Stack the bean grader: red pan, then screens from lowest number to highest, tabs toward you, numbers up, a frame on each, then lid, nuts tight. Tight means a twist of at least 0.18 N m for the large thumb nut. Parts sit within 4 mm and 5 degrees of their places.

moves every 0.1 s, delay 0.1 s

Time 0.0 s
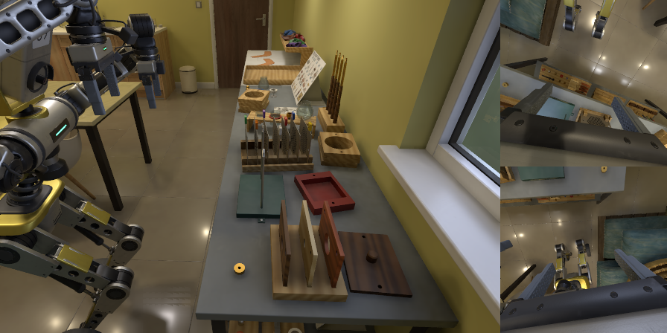C533 R416554403500600500512500401110e371531356 L421577469500600500488500599110e389554525

hold
R500498500 L500498500
R500493500e500493500 L500493500e500493500
R500487500e500486500 L500487500e500486500
R500481500e500481500 L500481500e500481500
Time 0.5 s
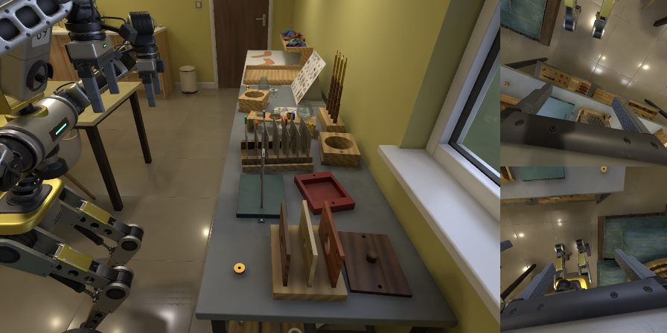C533 R416552403500600500512500401110e371530356 L421574469500600500488500599110e389553525

R500476500e500479502 L500476500e500478499
R500474500e500478503 L500474500e500477498
R500477500e500479501 L500477500e500479499
R500480500e500480500 L500480500e500479500
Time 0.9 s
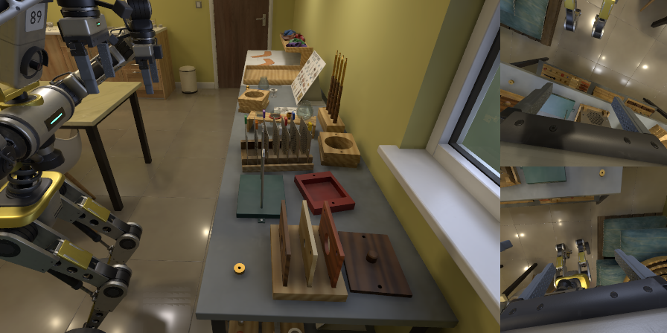C533 R416542403500600500512500401110e371521357 L421564469500600500488500599110e389544524

R500481500e500480500 L500480500e500480500
R500481500e500480499 L500481500e500481500
R500481500e500480499 L500481500e500480500
R500481500e500480499 L500481500e500480500
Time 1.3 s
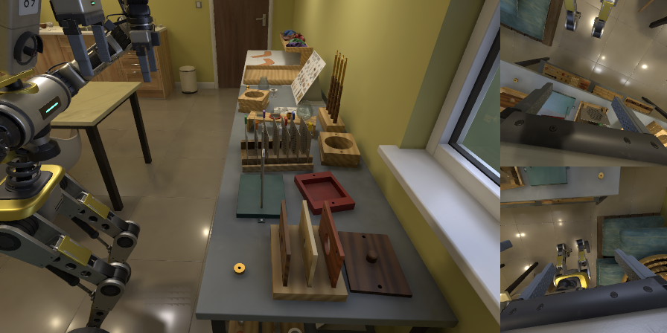C533 R416533403500600500512500401110e371513357 L421556469500600500488500599110e389535524

R500479500e500479500 L500479500e500479500
R500478500e500479500 L500479500e500479500
R500479500e500479500 L500479500e500479500
R500480500e500479500 L500480500e500479500
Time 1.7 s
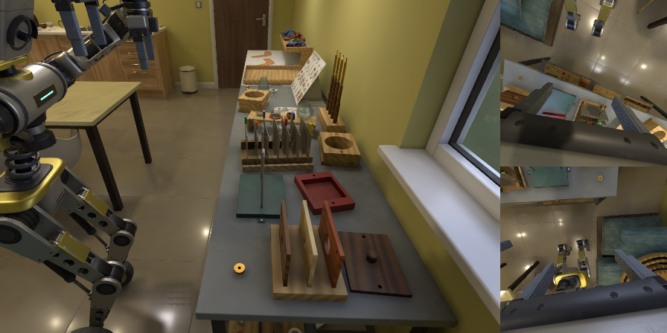C533 R416524403500600500512500401110e371503357 L421546469500600500488500599110e389526524

R500481500e500480499 L500481500e500480501
R500486500e500481497 L500486500e501482502
R500492500e500488497 L500492500e501489502
hold
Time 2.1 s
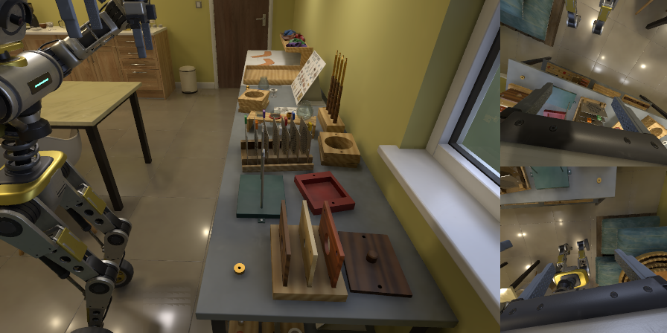C533 R416517403500600500512500401110e371495356 L421539469500600500488500599110e389517525

R500500500
hold
hold
hold
L511499513502497497500e493493506
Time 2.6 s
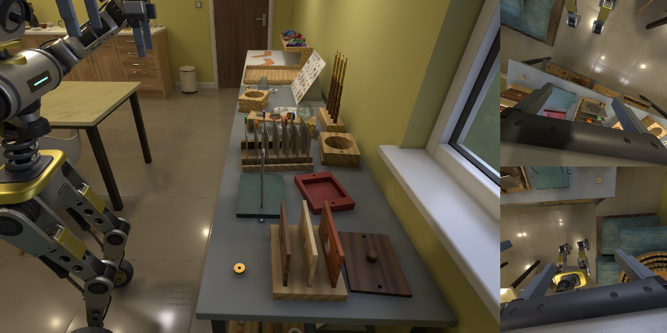C533 R416517403500600500512500401110e371494356 L421539469500600500488500599110e389517525

L522499527504493493500e486486511
L529499537505491491500e481483513
L532500540505490490500e480482511
L534499541505489489500e483487510
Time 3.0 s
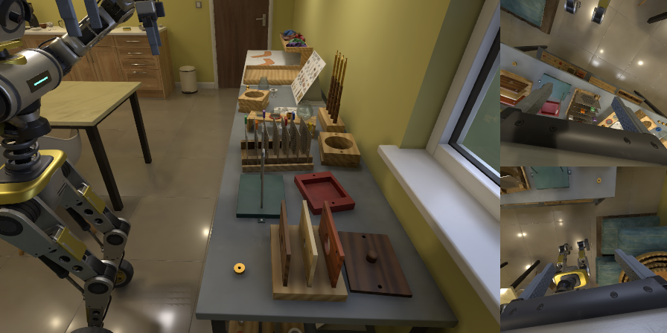C533 R416517403500600500512500401110e371494356 L429539479508600505479497598110e384512529

L534498542505490488500e490496510
L533499542504490488500e495502511
L533499543504490488500
L533499542504490488500
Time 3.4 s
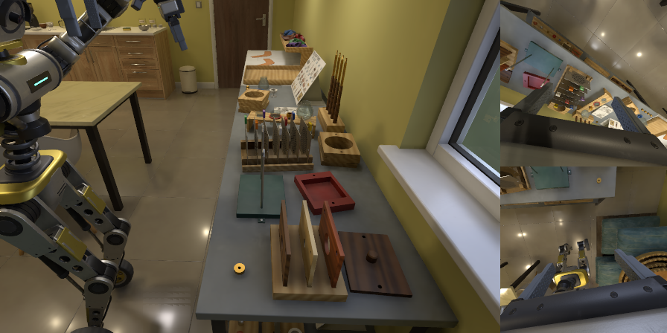C533 R416517403500600500512500401110e371494356 L444539497523596514464495593110e379509533

L533498541504490488500
L530498536503491489500
L524498530502493491500
L514498517501497494500
